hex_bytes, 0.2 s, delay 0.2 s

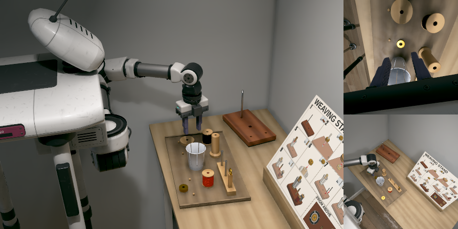R 43 890 1397, 0 100 0, 89 0 45, 43. Base. Camera 1857, -2 51 86, 100 4 0

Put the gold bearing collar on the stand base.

80180290C8118027FE9BE800800800
